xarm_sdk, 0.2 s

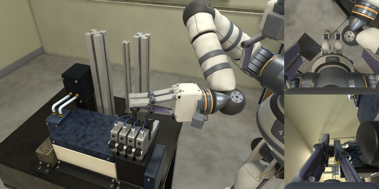R 507 -135 228, 94 -33 5, 8 8 -99, 10. L 282 6 308, 0 0 -100, 0 -100 0, 120. Camera 658 227 546, -34 -73 -59, -91 42 -1
right.set_servo_cartesian([507.2, -135.0, 227.8, -87.0, 5.7, -108.7])
right.set_gripper_position(68)
left.set_servo_cartesian([281.6, 5.8, 308.1, 180.0, 0.0, 0.0])
left.set_gripper_position(850)

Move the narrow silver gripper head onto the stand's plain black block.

right.set_servo_cartesian([506.5, -133.5, 226.0, -87.3, 5.2, -108.7])
right.set_gripper_position(147)
left.set_servo_cartesian([281.2, 6.3, 308.6, 179.9, 0.0, 0.0])
